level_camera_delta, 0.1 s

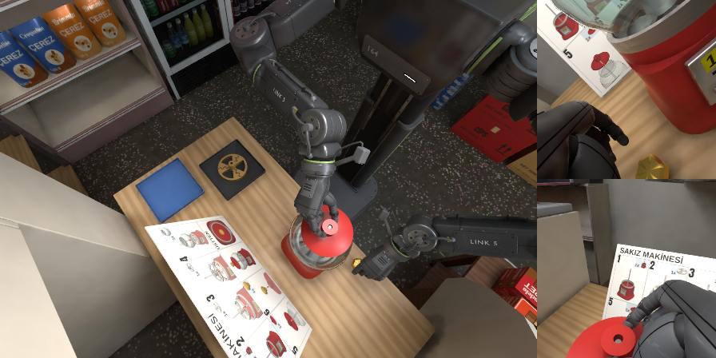R 120 518 120, 47 76 -45, -69 0 -73, 15, tips 13 20 104, 13 58 105, 6 37 52, -9 36 47, -18 35 43. L 261 751 66, 0 100 0, 76 0 64, 35, tips 13 -6 105, 13 -72 106, 5 -36 63, -8 -33 55, -18 -33 50. Base. Camera 1667, -1 92 40, 100 1 0

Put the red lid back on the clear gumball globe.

R500506500500500500485t502519494i502482494m500500500r500500500l500500500 L500500500500500500501t500500500i500500500m500500500r500500501l500500500 B500500500
